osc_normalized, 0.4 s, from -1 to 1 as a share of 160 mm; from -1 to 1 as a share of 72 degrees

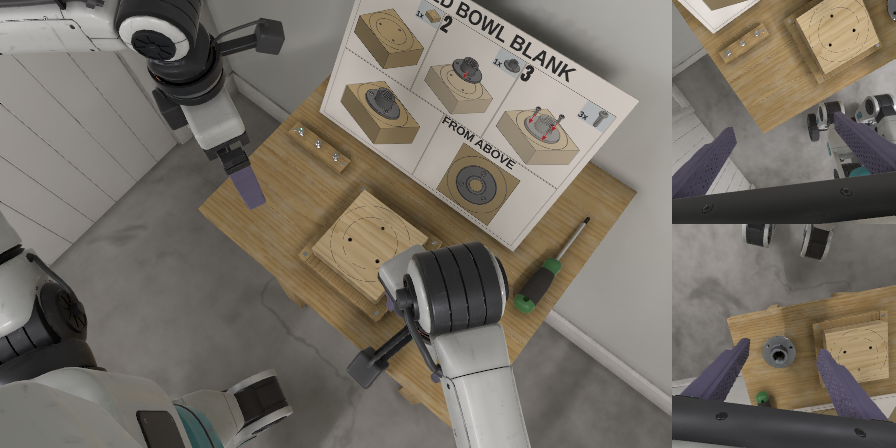R 435 51 995, -1 0 -100, -6 100 0, 88. L 330 358 1037, 0 0 -100, 0 -100 0, 128. Base. Camera 335 5 1641, 11 32 -94, 89 -45 -5

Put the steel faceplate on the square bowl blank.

[0.270, 0.019, -0.327, 0.001, 0.001, 0.037, -0.12, 0.000, 0.000, 0.000, 0.000, 0.000, 0.000, -1.00, 0.000, 0.000, 0.000]
